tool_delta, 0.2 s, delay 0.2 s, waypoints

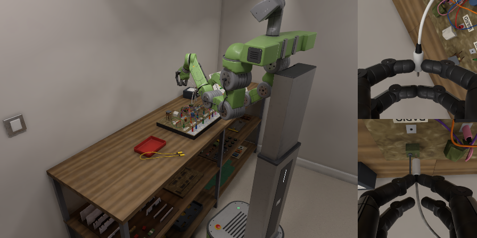R 133 767 1878, -58 70 42, -59 -1 -80, 1, tips 18 -9 147, 18 8 147, -18 13 146, -18 -12 146. L 2 586 1677, -28 76 58, 23 64 -73, 6, tips 19 11 131, 18 -11 130, -18 -6 128, -18 6 128. Base. Camera 921, 0 47 89, 100 0 0

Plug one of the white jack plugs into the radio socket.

R525493526500500500499t500509496i500486493m500500500r500500500 L506548548475504461494t500492495i502513492m500507496r500495497 B500500501
